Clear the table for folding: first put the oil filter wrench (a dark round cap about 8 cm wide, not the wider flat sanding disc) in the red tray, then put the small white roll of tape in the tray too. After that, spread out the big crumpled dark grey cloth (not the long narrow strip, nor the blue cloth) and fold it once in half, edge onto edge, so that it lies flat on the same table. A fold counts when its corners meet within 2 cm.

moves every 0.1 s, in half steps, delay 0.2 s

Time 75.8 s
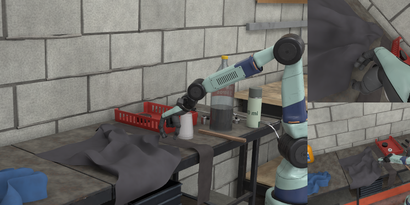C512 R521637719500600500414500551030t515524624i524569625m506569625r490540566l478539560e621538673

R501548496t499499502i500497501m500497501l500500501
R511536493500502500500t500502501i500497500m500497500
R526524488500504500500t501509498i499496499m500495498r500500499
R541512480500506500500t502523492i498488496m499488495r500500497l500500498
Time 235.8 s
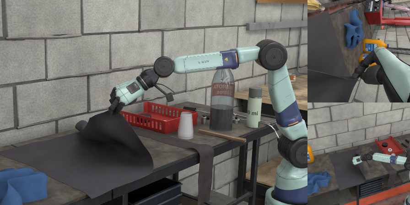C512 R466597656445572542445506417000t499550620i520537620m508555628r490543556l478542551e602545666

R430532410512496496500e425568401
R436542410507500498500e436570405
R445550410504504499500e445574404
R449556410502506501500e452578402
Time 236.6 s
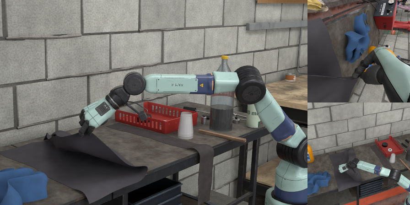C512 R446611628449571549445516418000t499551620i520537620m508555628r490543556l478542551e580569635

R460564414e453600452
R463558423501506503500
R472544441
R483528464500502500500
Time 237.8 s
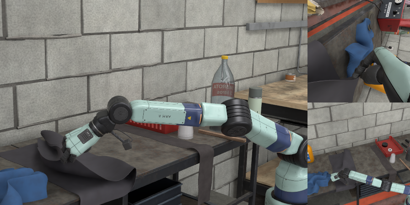C512 R438625610451571551440516421000t499551620i520537620m508556628r490543556l478542551e570590625

hold
hold
hold
hold
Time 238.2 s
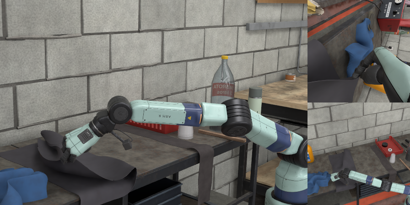C512 R438625610451570551440516421000t499551620i520537620m508556628r490543556l478542551e570590625

hold
hold
hold
hold
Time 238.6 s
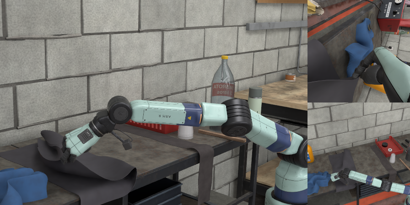C512 R438625610451570551440516421000t499551620i520537620m508556628r490543556l478542551e570590625

hold
R502468507495494502500
R506434513488490504500
R511396523481484506500
R514378526478480507500
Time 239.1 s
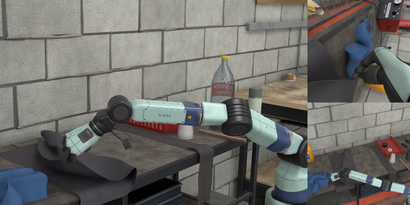C512 R438623610450571550441514420000t499551620i520537620m508556628r490543556l478542551e571590625

R515366529476478508500
R515362529474478508500
R515360531474478508500
R513360530473476510500e502452577
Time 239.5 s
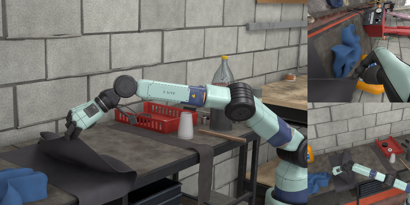C512 R439604613442574535450502414000t499551620i520537620m508555628r490543556l478542551e574578632

R515360531475476510500e495462579
R513366530476478508500
R512384526478482507500
R510410520483486507500
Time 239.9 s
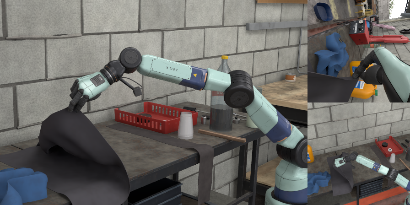C512 R441582617435574517461488409000t499551620i520537620m508555628r490543556l478542551e575570643

R506442513490490505500
hold
hold
hold
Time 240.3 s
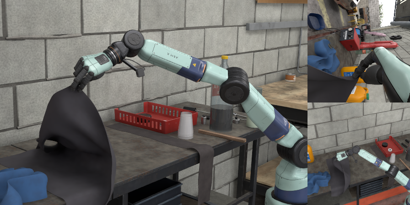C512 R443567620432573506469478407000t499551620i520537620m508555628r490543556l478542551e572568652

hold
hold
hold
hold
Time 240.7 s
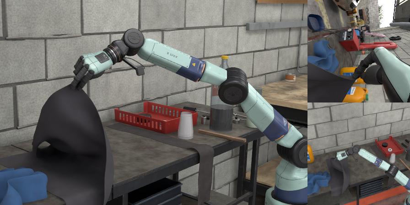C512 R443567620432573505470478407000t498551620i520537620m508555628r490543556l478542551e572569653

hold
hold
hold
hold
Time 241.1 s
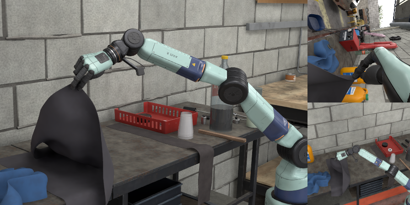C512 R443567620432573505470478407000t498551620i520537620m508555628r490543556l478542551e572569653

hold
hold
hold
hold
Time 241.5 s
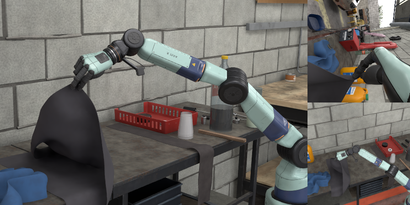C512 R443567620432573505470478407000t498551620i520537620m508555628r490543556l478542551e572569653

hold
hold
hold
hold
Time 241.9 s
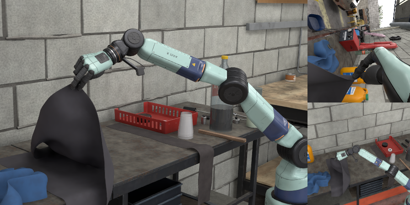C512 R443567620432573505470478407000t498551620i520537620m508555628r490543556l478542551e572569653

hold
R503500503498502499500
R517502525493506502500
R533504550488512504500
R551506573483518507500
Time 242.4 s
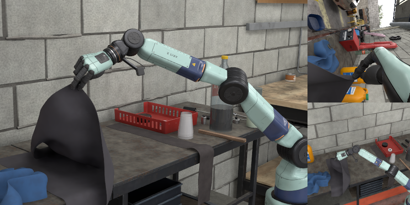C512 R443567621432573505469478408000t498551620i520537620m508555628r490543556l478542551e572569653

R561510585479520505500
R565514591479522505500
R567516594479522505500
R565520593478524507500
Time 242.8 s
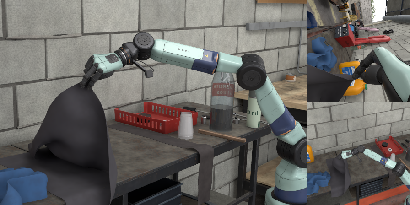C512 R452568634430571504461466414000t498551620i520537620m508555628r490543556l478542551e591553654

R565524593478522507500
R565530591481522506500
R565534591483520507500
R564538588483520507500
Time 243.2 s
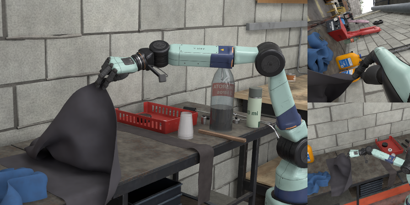C512 R461571646428569504453456423000t498551620i520537620m508555628r490543556l478542551e602546659

R562538588484520509500
R555536579485518507500
R548530563487516506500
R530520542
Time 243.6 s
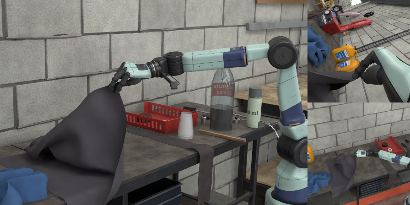C512 R471577661425566506448447433000t498551620i520537620m508555628r490543556l478542551e614540666

R516510521
hold
hold
hold
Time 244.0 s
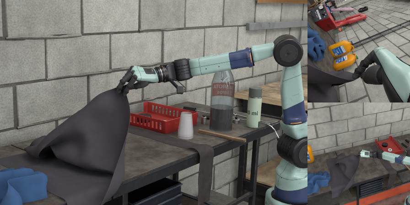C512 R476580668424565507445443439000t498551620i520537620m508556628r490543556l478542551e620539669

hold
hold
hold
hold
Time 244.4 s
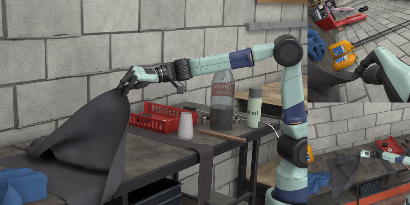C512 R476580668424565507445443439000t498551620i520537620m508555628r490543556l478542551e620539669

hold
hold
hold
hold
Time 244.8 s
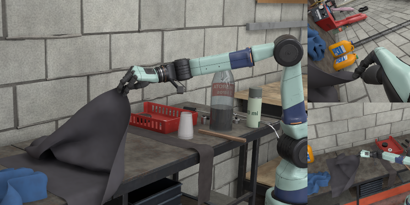C512 R476580668424565507445443439000t498551620i520537620m508555628r490543556l478542551e620539669

hold
R479524495502500494500
R455548488505502491500
R434574483507502486500
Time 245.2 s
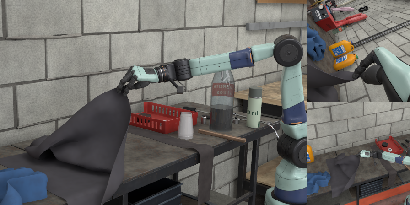C512 R476580668424565507445443439000t498551620i520537620m508555628r490543556l478542551e620539669

R424582482510502484500
R420588480510502484500
R420590480510502484500
R421590478510502484500
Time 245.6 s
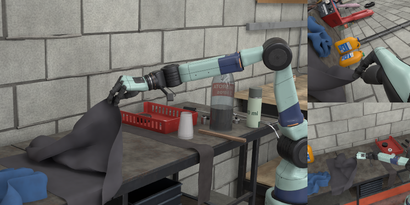C512 R464593665431571511440451437000t498551620i520537620m508555628r490543556l478542551e606543665

R423590479510502482500
R425590478510502484500
R428590477508504484500
R432590476507504486500
